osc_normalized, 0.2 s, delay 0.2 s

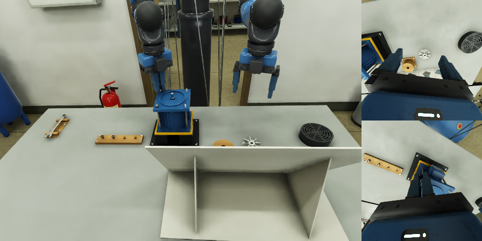R 415 -128 164, 0 0 -100, -56 83 0, 10. L 459 171 169, 0 0 -100, 34 94 0, 94. Camera 1042 -4 525, -78 -7 -63, -5 100 -6

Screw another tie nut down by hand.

[-0.006, 0.014, 0.000, -0.001, -0.005, -0.297, 0.80, 0.000, 0.000, 0.000, 0.000, 0.000, 0.000, -1.00]
